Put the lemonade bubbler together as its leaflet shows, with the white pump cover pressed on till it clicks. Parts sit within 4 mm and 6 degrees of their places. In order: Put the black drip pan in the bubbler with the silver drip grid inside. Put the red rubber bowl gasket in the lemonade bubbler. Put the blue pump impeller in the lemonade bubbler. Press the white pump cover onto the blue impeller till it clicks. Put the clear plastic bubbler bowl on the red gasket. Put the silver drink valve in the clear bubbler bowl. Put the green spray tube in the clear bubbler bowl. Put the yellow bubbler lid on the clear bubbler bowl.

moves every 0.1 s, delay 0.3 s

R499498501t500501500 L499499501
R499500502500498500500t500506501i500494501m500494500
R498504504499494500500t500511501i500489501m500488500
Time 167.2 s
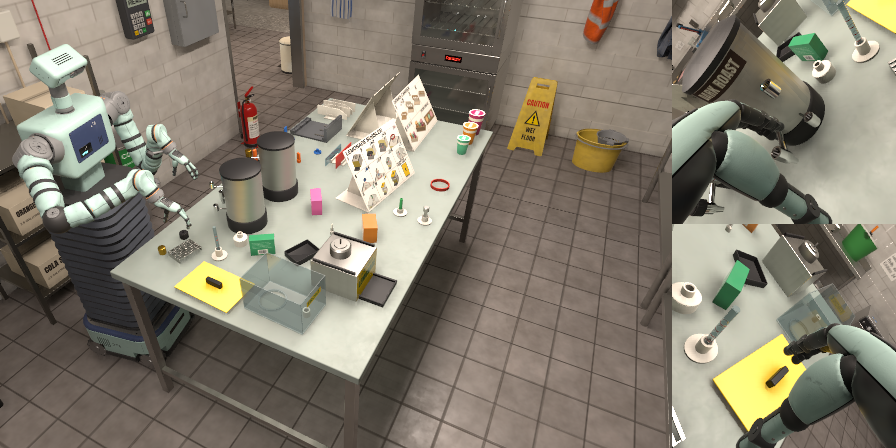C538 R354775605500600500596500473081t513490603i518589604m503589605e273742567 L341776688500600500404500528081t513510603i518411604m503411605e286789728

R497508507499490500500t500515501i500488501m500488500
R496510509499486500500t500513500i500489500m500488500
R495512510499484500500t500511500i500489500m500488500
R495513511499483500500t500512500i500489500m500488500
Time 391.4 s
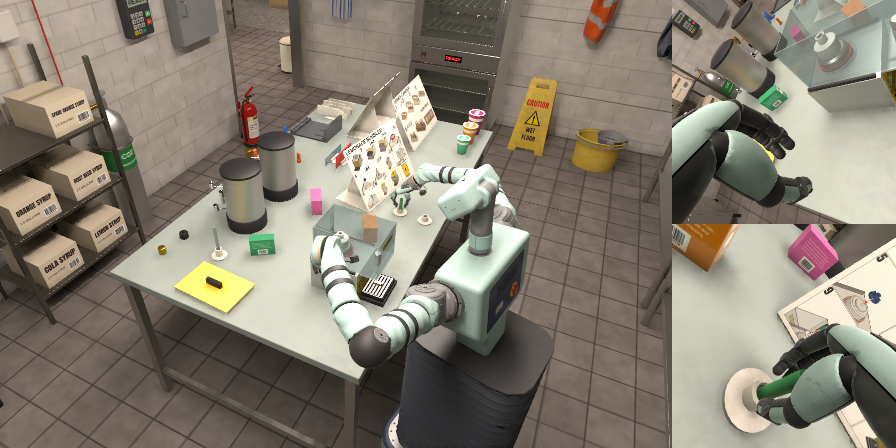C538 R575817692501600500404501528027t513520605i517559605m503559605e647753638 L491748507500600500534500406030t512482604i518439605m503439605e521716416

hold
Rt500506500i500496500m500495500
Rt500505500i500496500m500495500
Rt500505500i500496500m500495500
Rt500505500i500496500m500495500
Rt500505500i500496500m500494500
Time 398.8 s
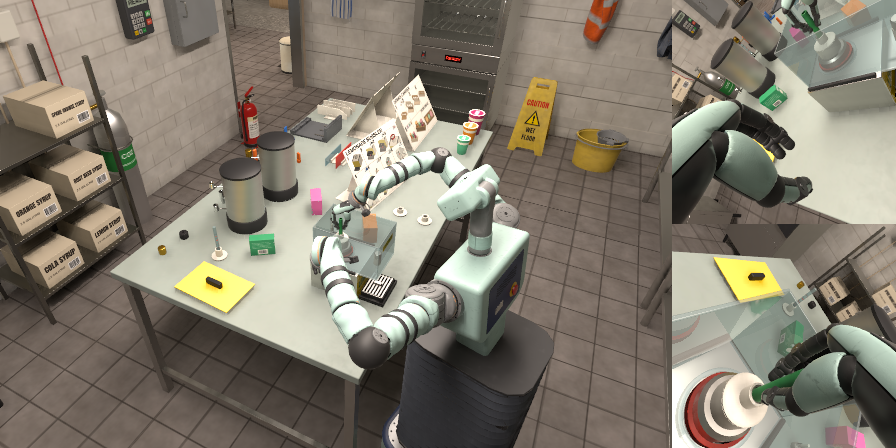C538 R507765586501600503402500521007t513530605i518550605m503549606e594717619 L491749507500600500534500406030t512482604i518439605m503439605e521716416

R502502500
hold
hold
R501499500
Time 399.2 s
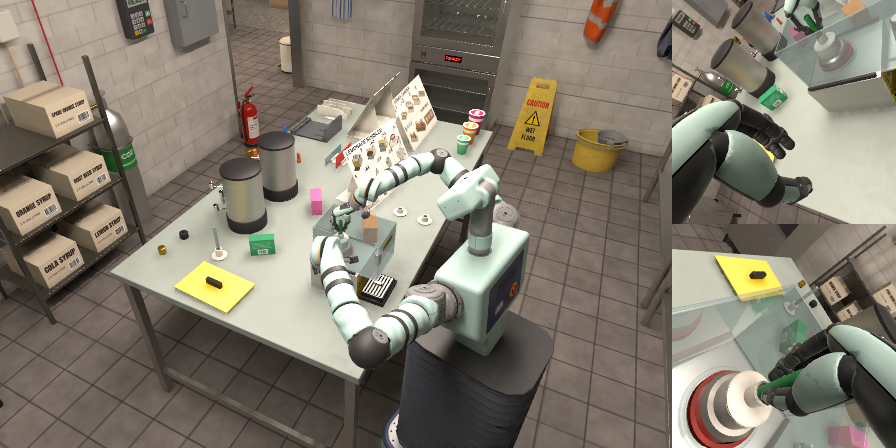C538 R507768586501600503402500521007t513530605i518550605m503549606e593718619 L491749507500600500534500406030t512482604i518439605m503439605e521716416

hold
Rt500504499i500498499m500498499
Rt500501500i500499500m500499500
Rt500499500i500501500m500501500
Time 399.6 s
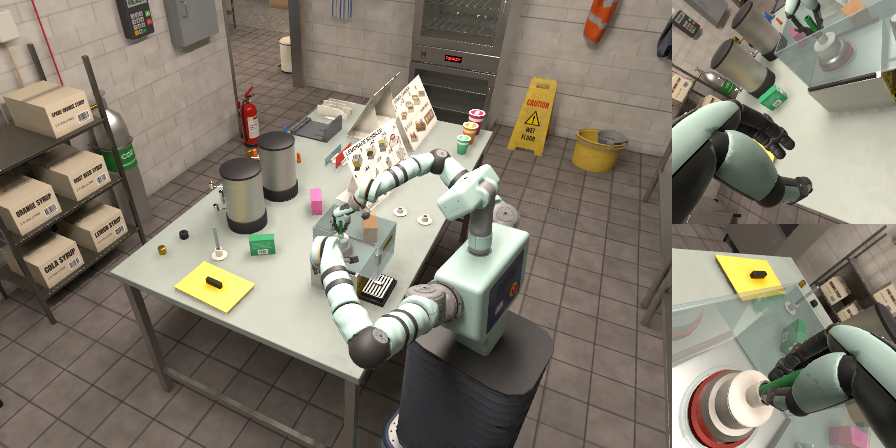C538 R506768586501600503402500521007t513530605i518550605m503549606e593718619 L491749507500600500534500406030t512482604i518439605m503439605e521716416

Rt500498500i500502500m500502500
Rt500498500i500503500m500503500
Rt500497500i500503500m500503500
Rt500493500i500507500m500507500
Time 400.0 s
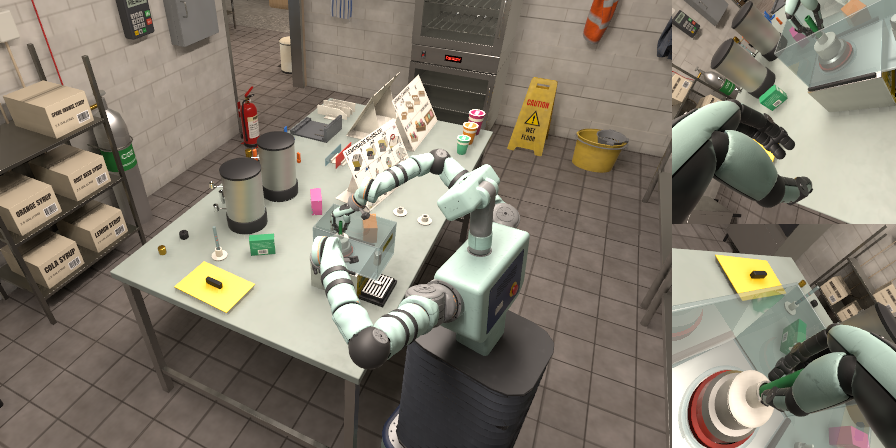C538 R506768586501600503402500521009t513529605i518551605m503550606e593718619 L491749507500600500534500406030t512482604i518439605m503439605e521716416

Rt500491500i500508500m500508500
Rt500493499i500506500
hold
hold
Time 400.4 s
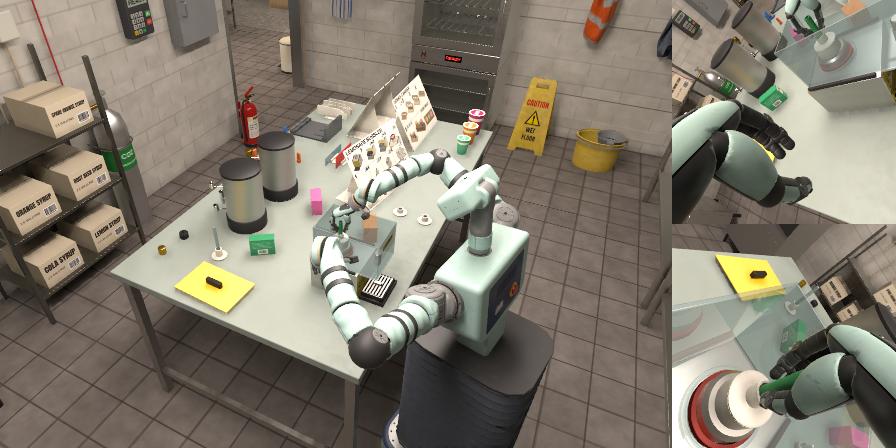C538 R506768586501600503402500521018t513524605i518555605m503555606e593718619 L491749507500600500534500406030t512482604i518439605m503439605e521716416

hold
hold
hold
R502487500
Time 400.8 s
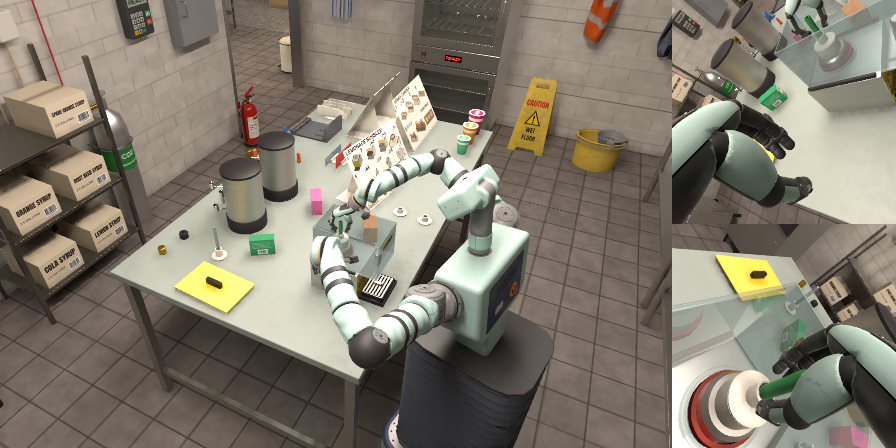C538 R506768586501600503402500521028t513519604i518560605m503560606e593718619 L491749507500600500534500406030t512482604i518439605m503439605e521716416

R502474500
R502462501
R505455502500501500500
R519460508500503500500
R533471516500504500500e530481510
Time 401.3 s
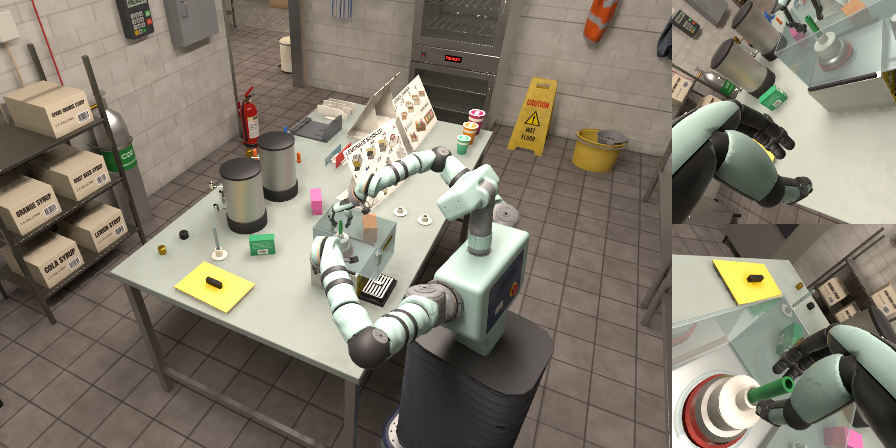C538 R507756586501600502402500522028t513519604i518560605m503560606e594713618 L491749507500600500534500406030t512482604i518439605m503439605e521716416

R542483521500505500500
R547493523499506500500
R549498523499507500500
R548500523500507499500
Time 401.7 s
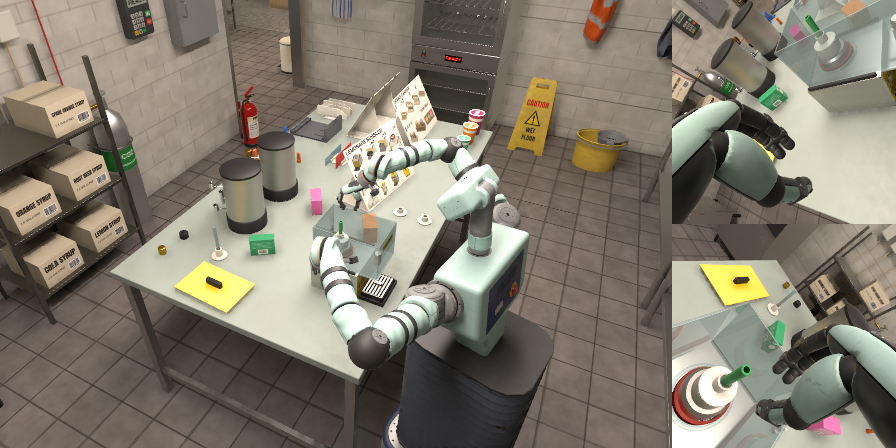C538 R519745592500600503404500527028t513519604i518560605m503560606e607705621 L491749507500600500534500406030t512482604i518439605m503439605e521716416

R547501522499506499500
R548502522499506499500
R549502523500507499500
R548501523500507499500
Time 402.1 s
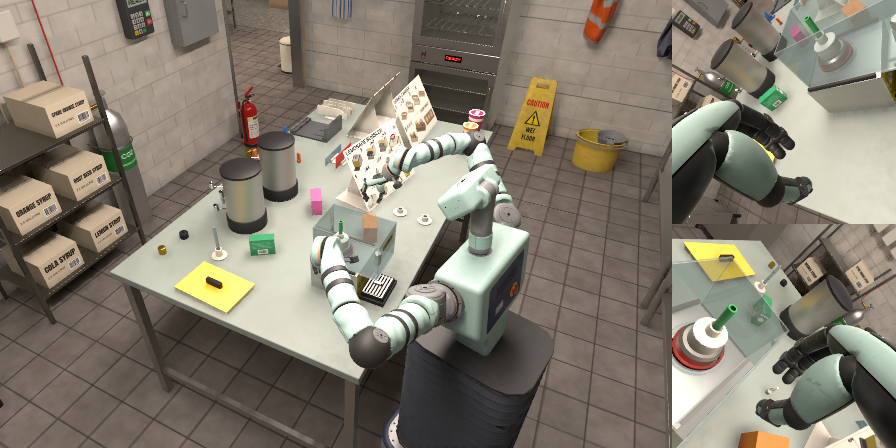C538 R539745602500600501407499536028t513519604i518560605m503560606e628705628 L491749507500600500534500406030t512482604i518439605m503439605e521716416

R548501523499506499500
R548502523499506499500
R548502522499507499500
R547501522499507498500
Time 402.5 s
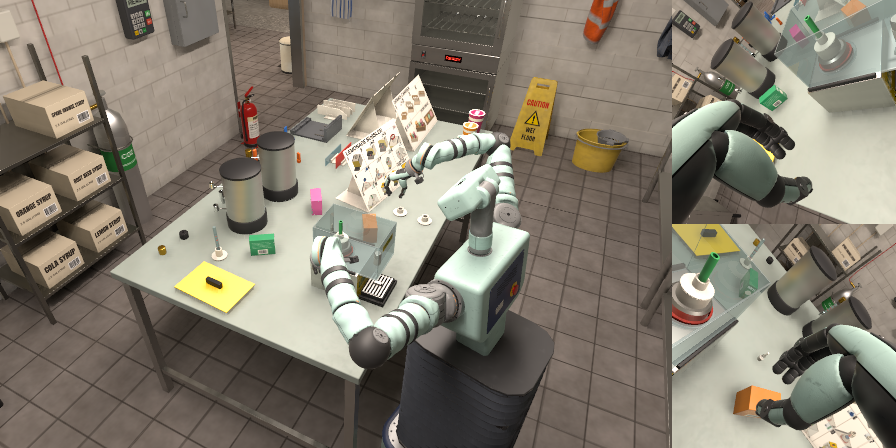C538 R561746612499600501411499545028t513519604i518560605m503560606e651709629 L491748507500600500534500406030t512482604i518439605m503439605e521716416

R545501521500506498500
R542501519500505499500
R533501515500504500500
R522501510500503499500
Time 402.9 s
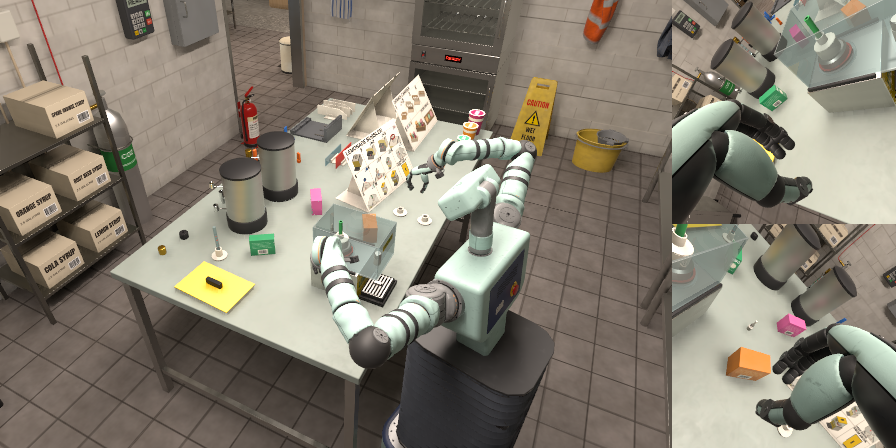C538 R581747621500600500416500554028t513519604i518560605m503560606e673715623 L491748507500600500534500406030t512482604i518439605m503439605e521716416

R511500505500502499500
hold
R501499500
hold
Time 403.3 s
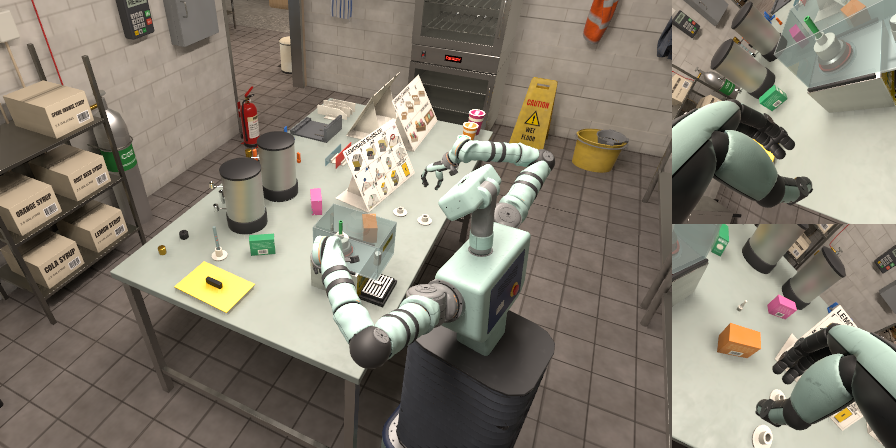C538 R591748626500600500418500558028t513519604i518560605m503560606e683719618 L491748507500600500534500406030t512482604i518439605m503439605e521716416

hold
B497505499
B491514498
R500497496500500500500 B484524496
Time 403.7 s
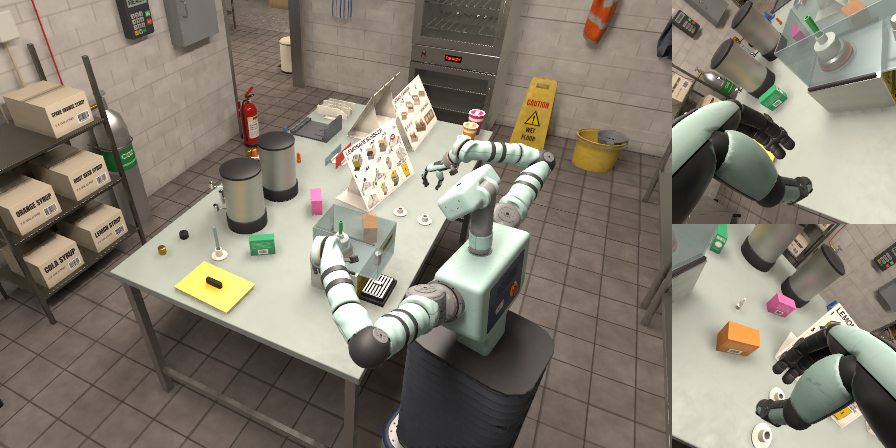C538 R591748626500600500418500558028t513519604i518560605m503560606e683719618 L491748507500600500534500406030t512482604i518439605m503439605e521716416

B478532494
B473540493
B469546492
B467550491
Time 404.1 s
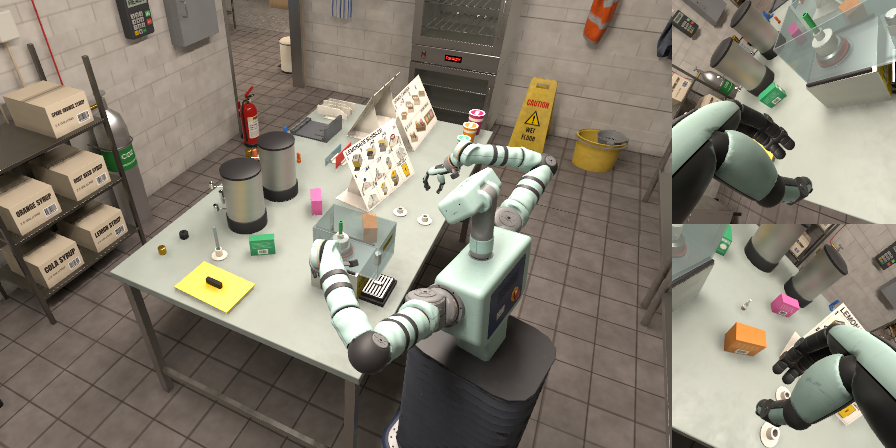C538 R592748616500600499419501559028t513519604i518560605m503560606e684719605 L490748498500600499533500406030t512482604i518439605m503439605e519715405

R500499500 B466552490
B465553490
B466551491
B469547492
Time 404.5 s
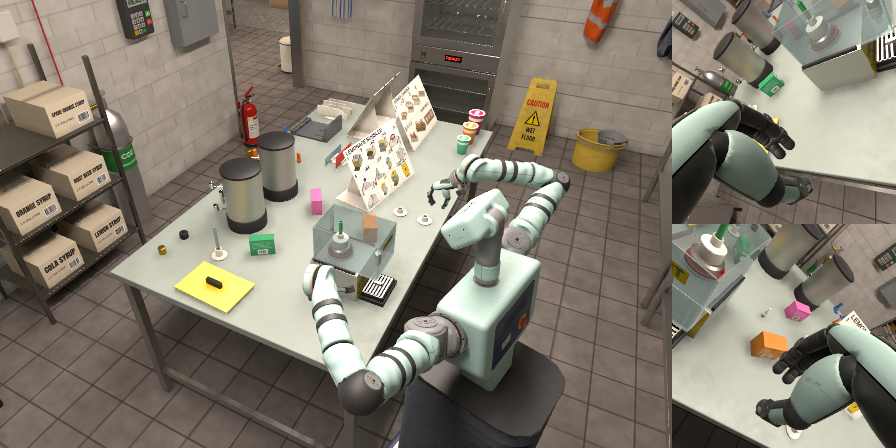C538 R592748589500600499421501561028t513519604i518560605m503560606e683719577 L487748474500600500530500405030t512482604i518439605m503439605e513716382

B473544491
B477536493
B482527496
B488517498
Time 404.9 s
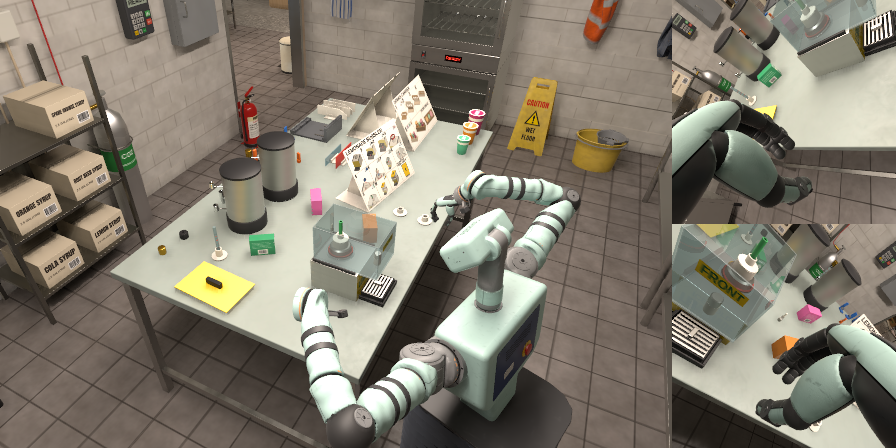C538 R591749569500600498422501563028t513519604i518560605m503560606e682719550 L483748457500600499528499404030t512482604i518439605m503439605e509715358

B495507499
L501501509499500500500 B499506497
B500514492
B499526487
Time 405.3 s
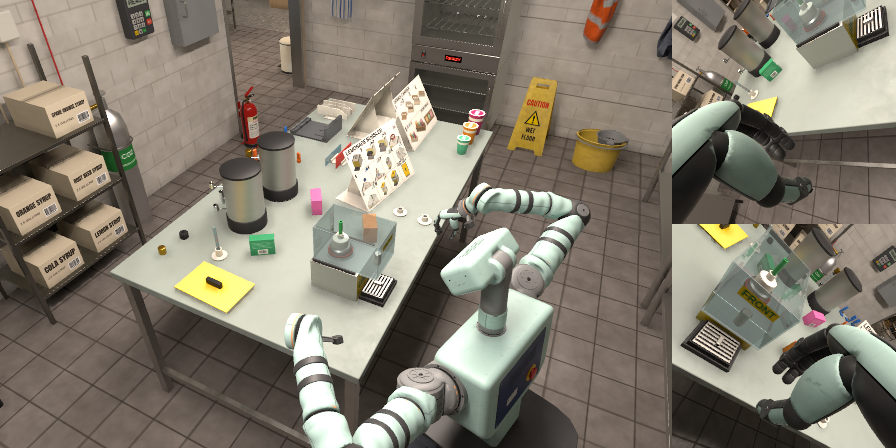C538 R590747554500600500423500564028t513519604i518560605m503560606e682719539 L481748443500600500527500404030t512482604i518439605m503439605e506715349

B498538482
B497549477
L496503494 B497556474
B497560472
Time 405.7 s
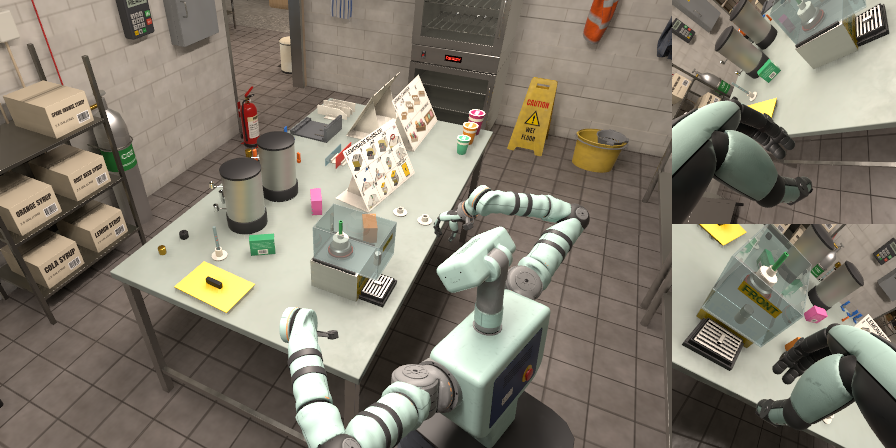C538 R589748548500600499426500567028t513519604i518560605m503560606e678718528 L475747441499600500523500403030t512482604i518439605m503439605e497715343

B498561471
B498561470
B497559472
B496554475
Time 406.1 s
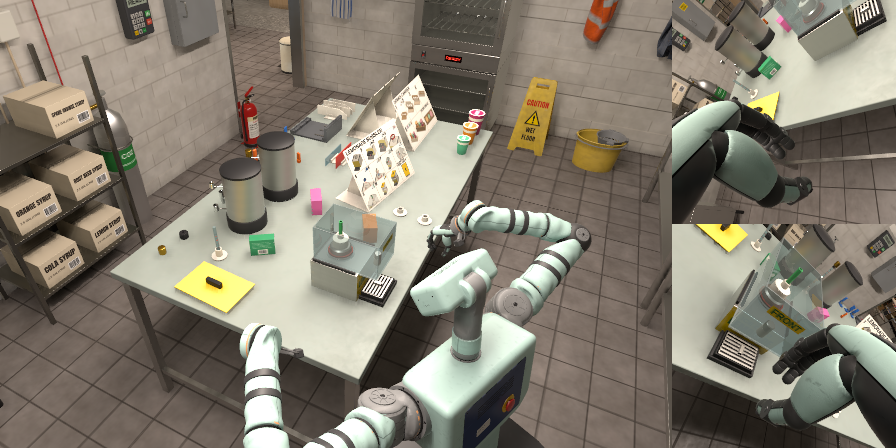C538 R580748530500600499431501573028t513519604i518560605m503560606e668718502 L458748433500600500515500401030t512482604i518439605m503439605e472715334

B498548476
L518494509 B499537483
B498524489
B498511495
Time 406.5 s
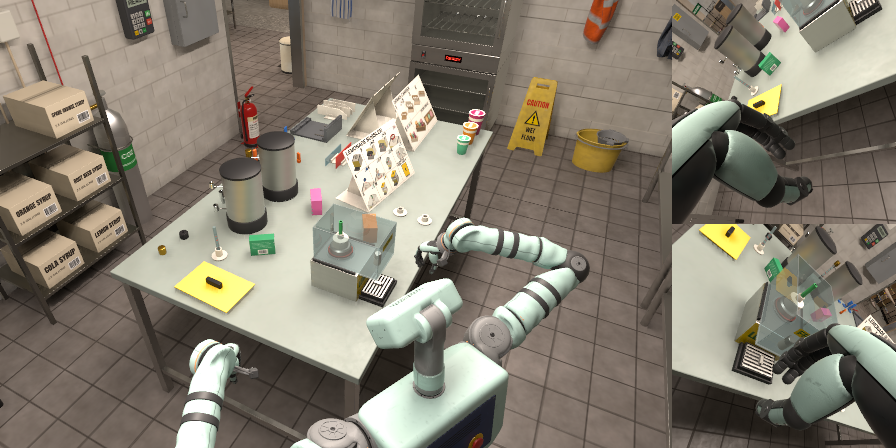C538 R566747512502600500437501578028t513519604i518560605m503560606e660720476 L437750425502600500507500400030t512482604i518439605m503439605e445715330

B501505497
B505510494
B510521489
B515532483
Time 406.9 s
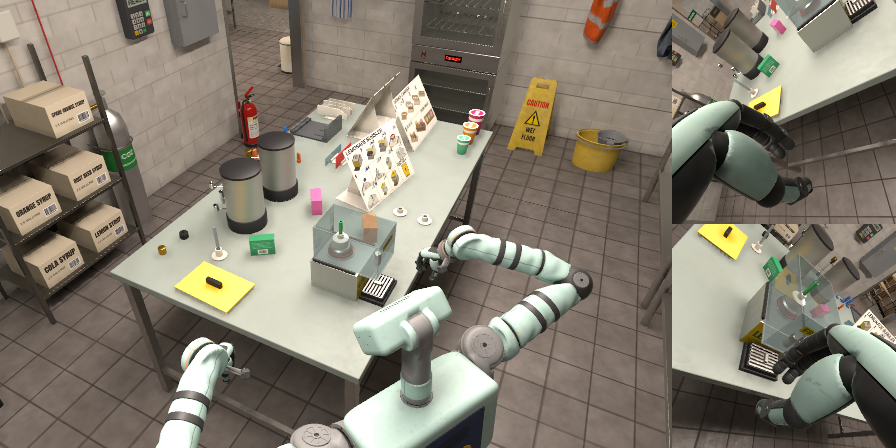C538 R569747507500600500440500580028t513519604i518560605m503560606e656720468 L437748424499600500504500400030t512482604i518439605m503439605e438715328

B519542478
B523549475
B525553473
B526556471
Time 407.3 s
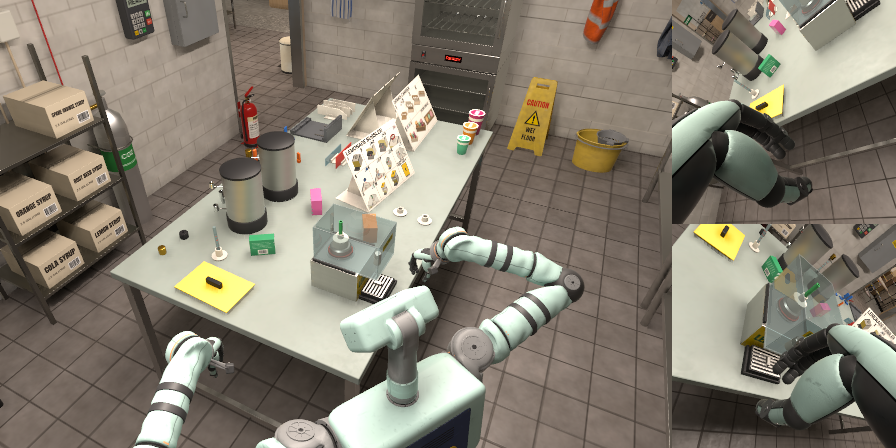C538 R559748505500600499444501583028t513519604i518560605m503560606e645720462 L424748429500600500499500400030t512482604i518439605m503439605e421715332

B527557470
B526554471
B523550473
B520544477
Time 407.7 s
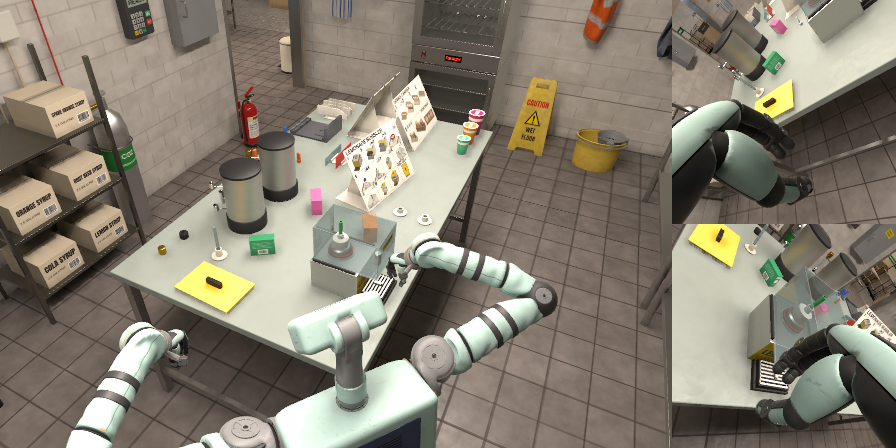C538 R539748501500600499452501588028t513519604i518560605m503560606e624720451 L397749438500600500489500401030t512482604i518439605m503439605e389715341

B516535482
B512526487
B508516492
B504507497
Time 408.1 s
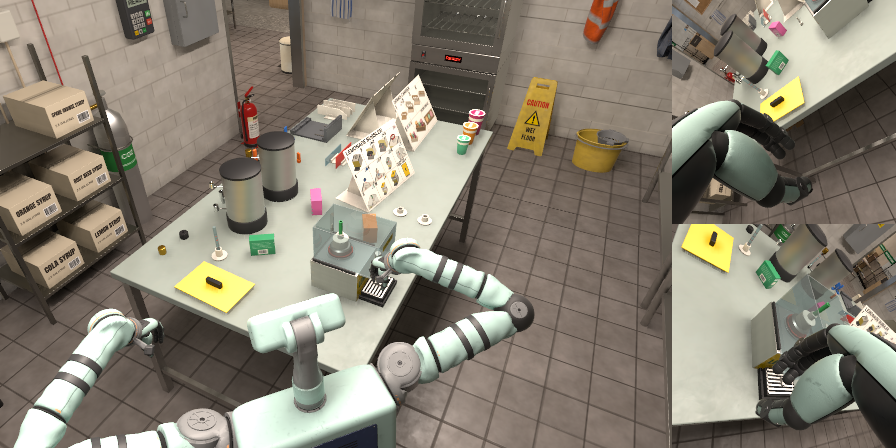C538 R532747497499600500458500591028t513519604i518560605m503560606e607719444 L386747443499600501483501401030t512482604i518439605m503439605e365715351

B505506498
B511511495
B519519492
B526527490
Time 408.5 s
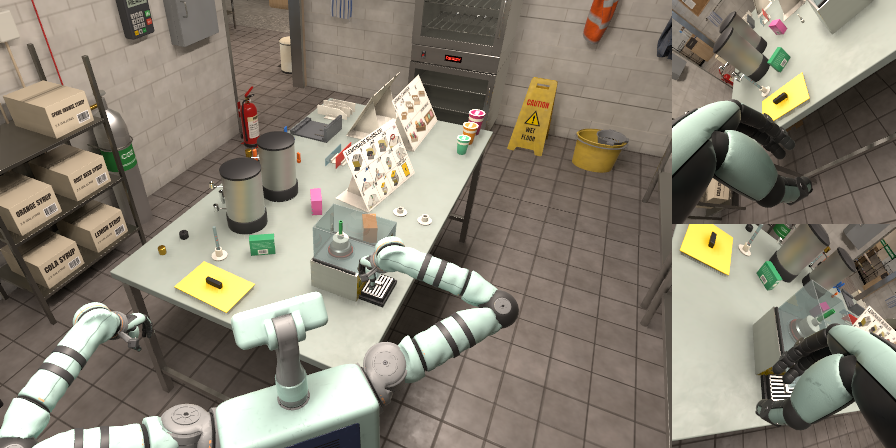C538 R526748499500600499459500591028t513519604i518560605m503560606e601719445 L379748448500600500481500402030t512482604i518439605m503439605e358716354

B531533488
B536537485
B540541483
B543545482
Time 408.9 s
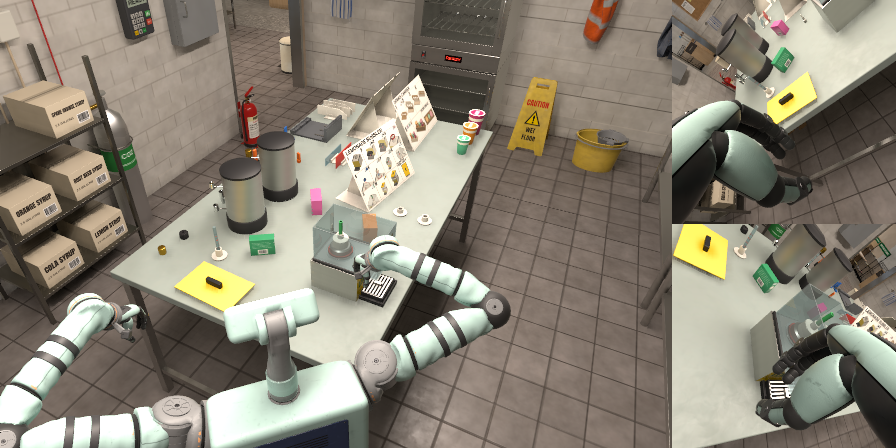C538 R513748506500600499462501593028t513519604i518560605m503560606e588718449 L364749459500600500478500402030t512482604i518439605m503439605e343716365

B545547482
B546547482
B546547482
B544545482
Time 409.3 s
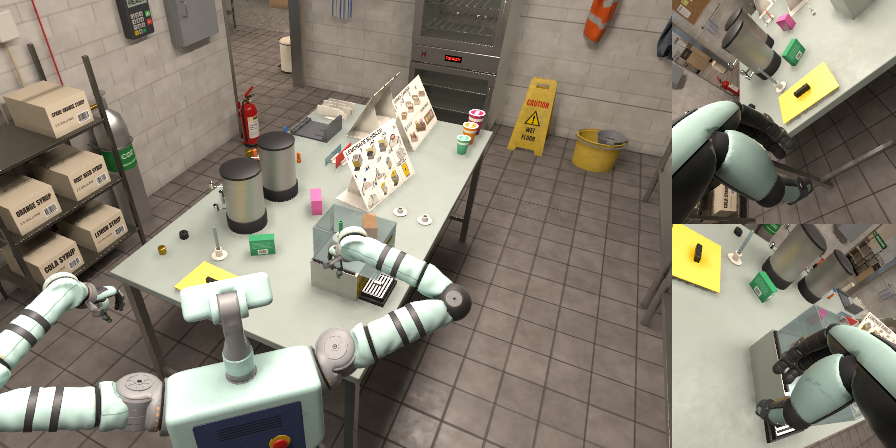C538 R495748516500600499468500595028t513519604i518560605m503560606e567719454 L344748478500600500473500404030t512482604i518439605m503439605e318716384

B540542483
B536538485
B532533487
B526527489
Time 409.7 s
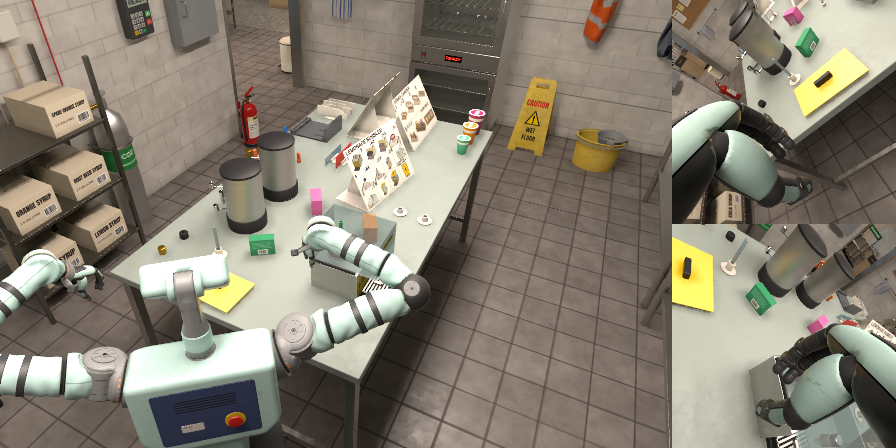C538 R476748527500600499473501596028t513519604i518560605m503560606e545719461 L323749498500600500468500405030t512482604i518439605m503439605e293716405

B520521492
B513514495
B506506498
hold
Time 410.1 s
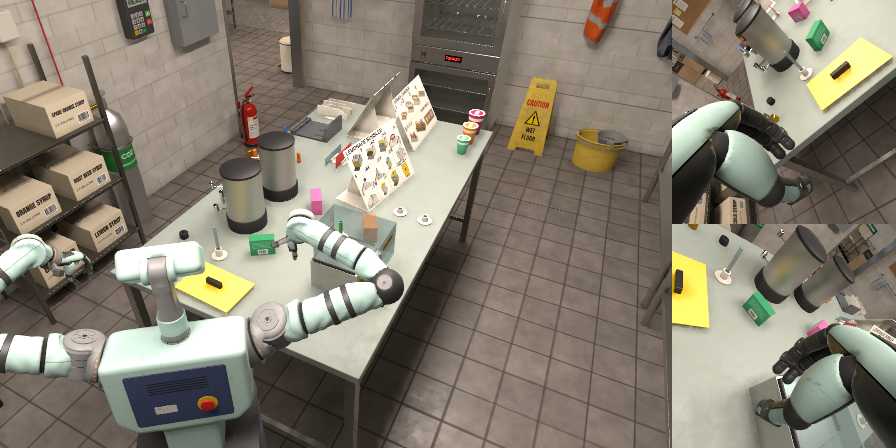C538 R467748533500600499475501597028t513519604i518560605m503560606e532719466 L314749508500600500465500406030t512482604i518439605m503439605e278715419

hold
hold
hold
hold
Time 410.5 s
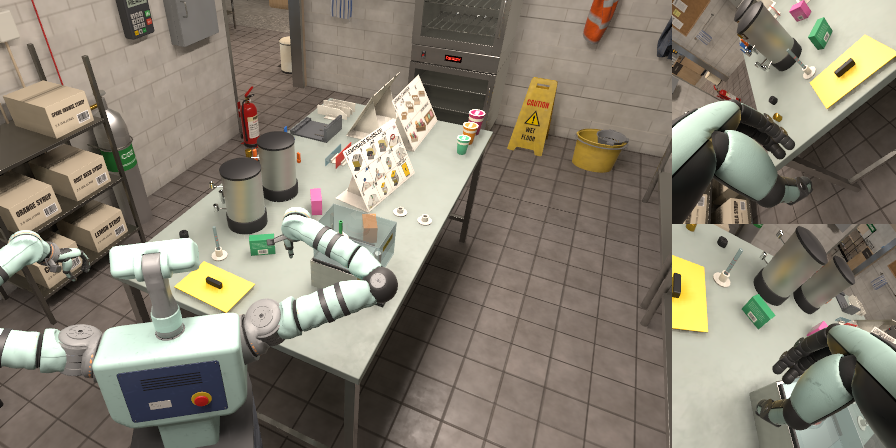C538 R467748533500600500476500597028t513519604i518560605m503560606e531719467 L313748509500600500464500407030t512482604i518439605m503439605e276715421

hold
hold
hold
hold
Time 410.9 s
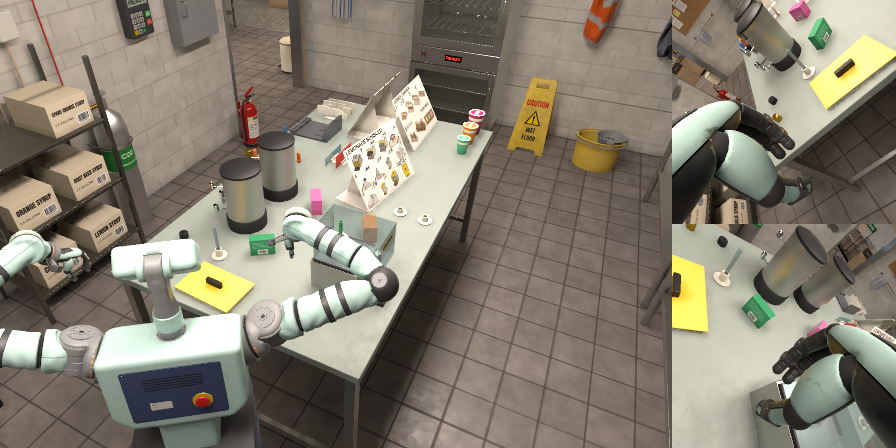C538 R466748534500600499476501597028t513519604i518560605m503560606e531719467 L313749509500600500465500407030t512482604i518439605m503439605e276716421

R492505503500502500500t500498500i500501500m501501499
R481512509500505500500t500494500i500506500m501506499
R472517513500508500500
R466522516500510500500m500504500
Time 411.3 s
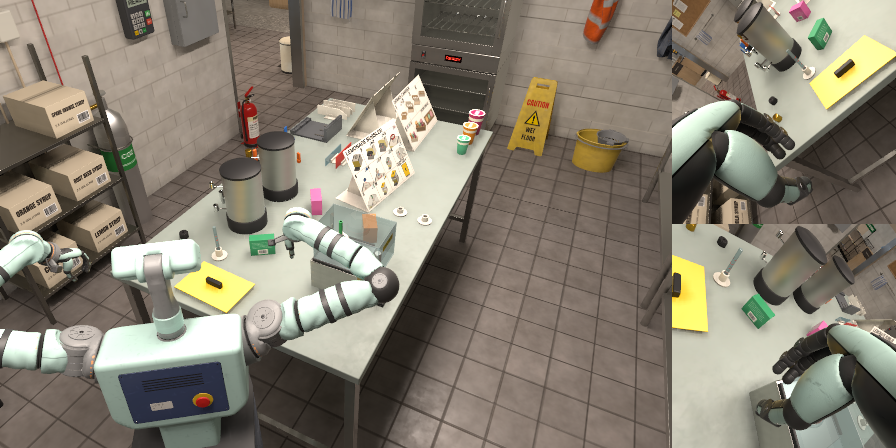C538 R465749534500600499477501597029t513519604i518560605m503560606e530718469 L313748509500600500465500406030t512482604i518439605m503439605e276716421

R463524517501510500500
R462525517501510500500
R462525517501511500500
R462525517501511501500
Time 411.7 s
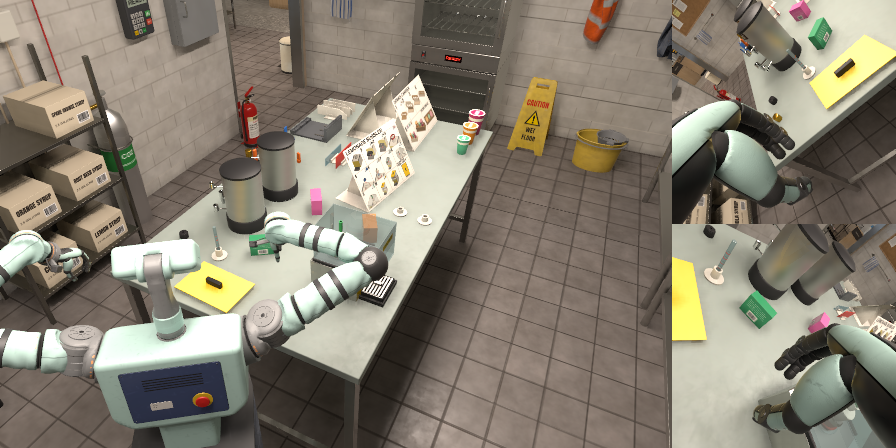C538 R449760543500600499493501600040t513513604i518566605m504566605e522715489 L313749509500600500465500406030t512482604i518439605m503439605e276716421

R462526517501511501500e455500542
R462526517501511500500
R462525518501511500500
R461525518501511501500
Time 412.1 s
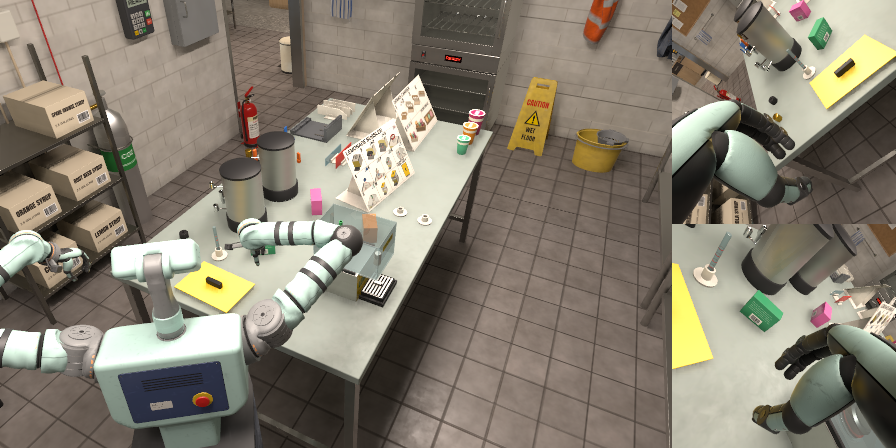C538 R432772551500600499510501599040t513513604i518566605m504565605e504714510 L313749509500600500465500406030t512482604i518439605m503439605e276716421

R462525518501510500500
R463525518501510500500
R463525518501511501500
R463526518501511501500
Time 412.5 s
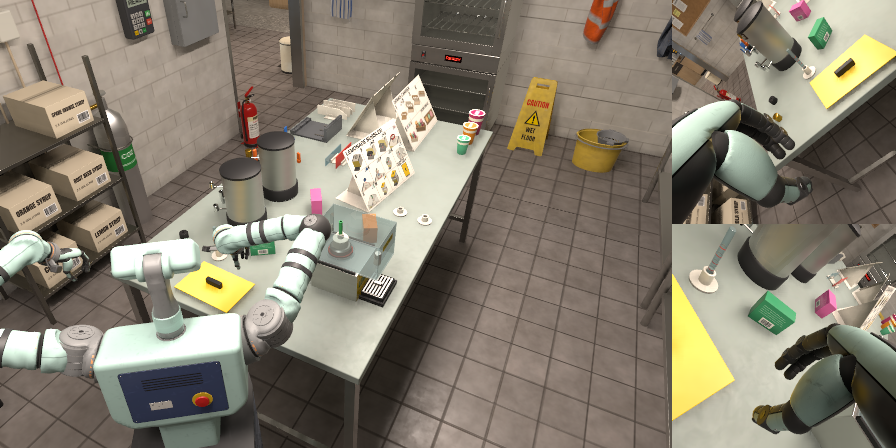C538 R416783559501600499524501597040t513513604i518566605m504565605e482718523 L313749509500600500465500406030t512482604i518439605m503439605e276715421

R463526517501511501500
R464527517501510501500
R469529515501509500500
R475530512501508500500
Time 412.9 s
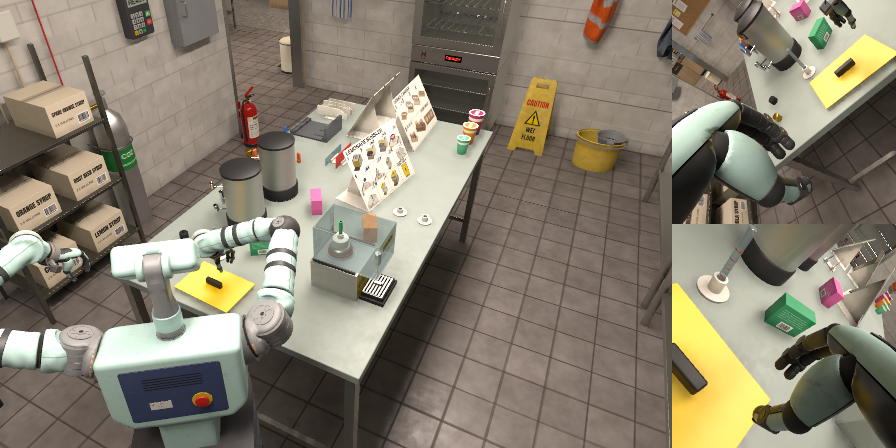C538 R399795568500600499541501591040t513513604i518566605m504565605e459726529 L313749509500600500465500406030t512482604i518439605m503439605e276715420

R485525508501505501500
R494518503
R499509501
hold
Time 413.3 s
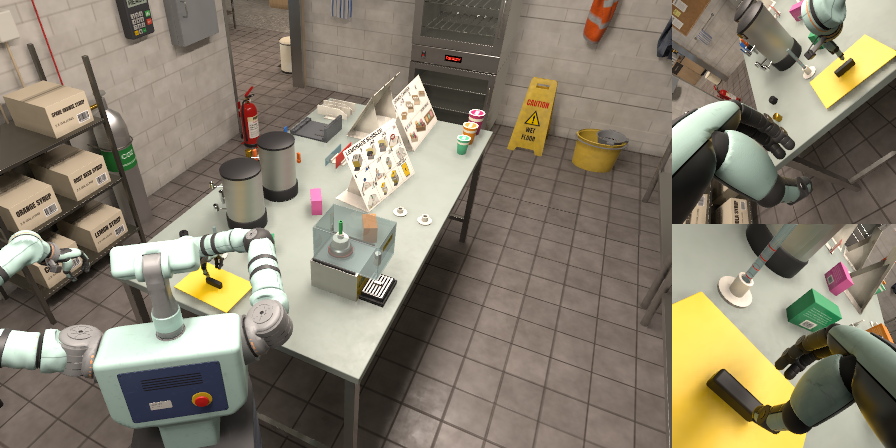C538 R388808573501600498551501586040t513513604i518566605m504565605e442738529 L312749509500600500465500406030t512482604i518439605m503439605e276715421

hold
hold
R501499499
hold
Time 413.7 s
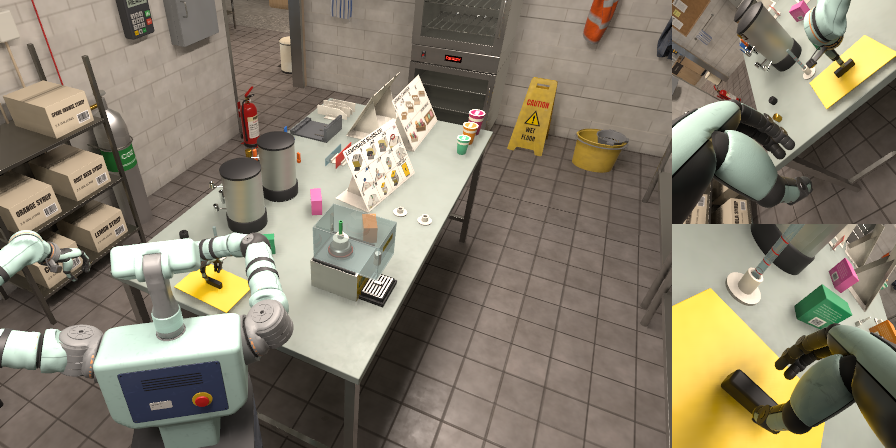C538 R387811574500600499551501586040t513513604i518566605m504565605e441740529 L313749509500600500465500407030t512482604i518439605m503439605e276715420

hold
R501499499
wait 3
R501504498
R501511498
R502514499
R502513499
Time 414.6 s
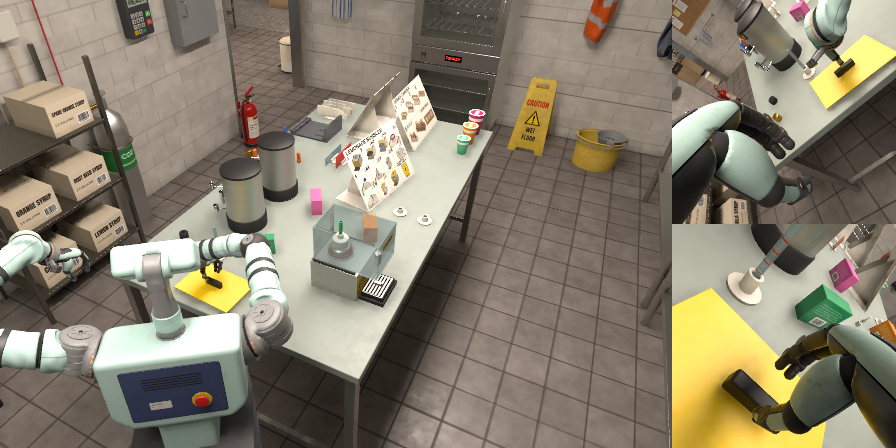C538 R387811574500600499551501586040t513513604i518566605m504565605e441741529 L313749509500600500465500407030t512482604i518439605m503439605e276715421

R501512499
R501511499
hold
hold
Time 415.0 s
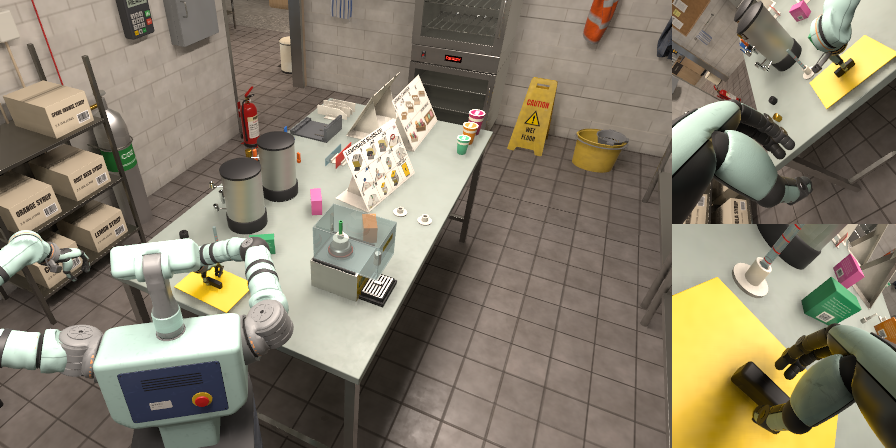C538 R387819574500600499551501586040t513513604i518566605m504565605e440746528 L313749509500600500465500407030t512482604i518439605m503439605e276715421

R501499499
hold
Rt501505500i500494500m500493500
Rt502518500i501491501m499491502
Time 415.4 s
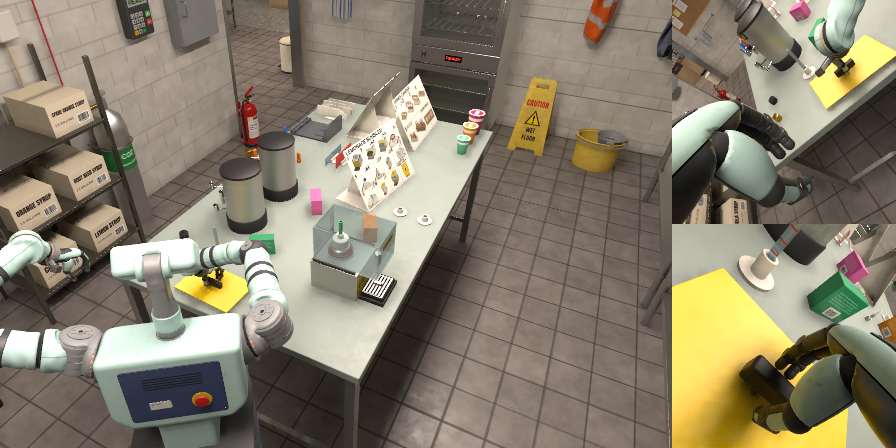C538 R387821574500600499551501586040t513513604i518566605m504565605e440747528 L313749509500600500465500407030t512482604i518439605m503439605e276715421

Rt501517501i501491501m499491502
Rt501515500i500491501m500490501
Ri499490500m501488499
R502498499t501510498i499489499m501487497
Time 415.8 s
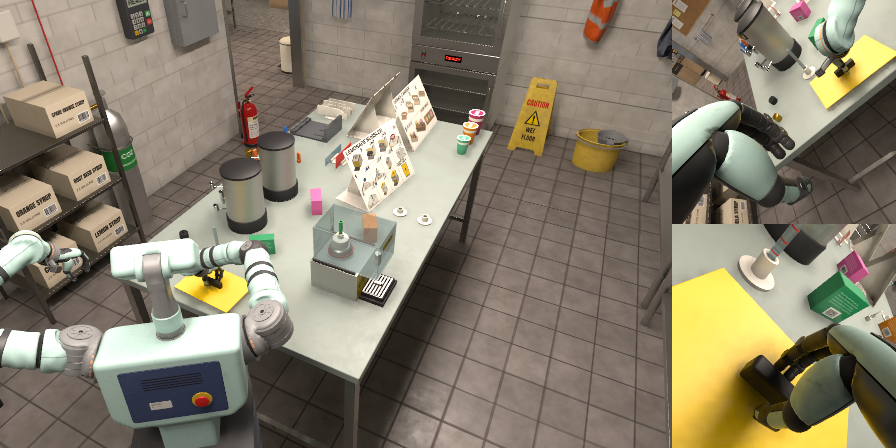C538 R387821574500600499551501586025t514522605i519560606m503559606e440747528 L313749509500600500465500407030t512482604i518439605m503439605e276715421

Rt501516496i499488498m501485496
Rt501522493i499486496
Rt500524491
Rt500525491m500488495
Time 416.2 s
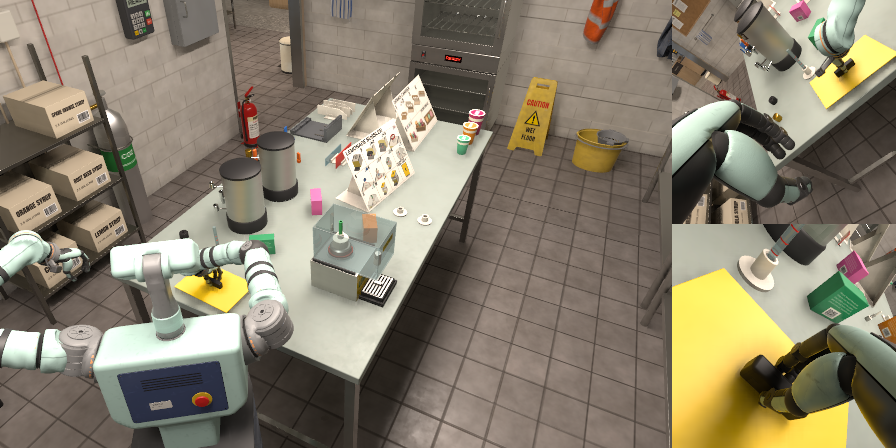C538 R387821574500600499551501586014t514527606i518553607m504552608e440747528 L313749509500600500465500407030t512482604i518439605m503439605e276715421

Rt499527490
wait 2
R501487499 L513494500500504500500
R502473499 L526489501500509500500
R503460500 L538484501500514500500
R504451499 L546481502500517500500
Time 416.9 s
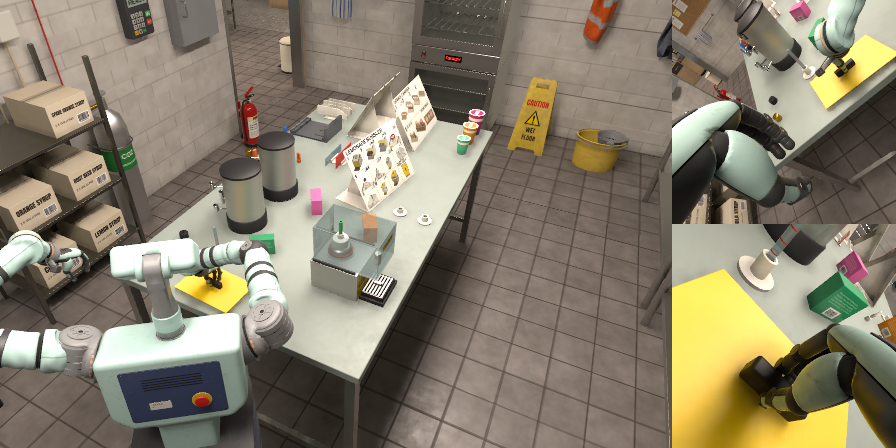C538 R387817573500600499551501586012t513527606i519552607m503552609e440746528 L316747509500600500460500408030t512482604i518439605m503439605e276716422

R506446499 L549480502500518500500
R508446499 L551480502500518500500
R512446499 L551480502500518499500
R515446499 L551480502500519499500e513497554
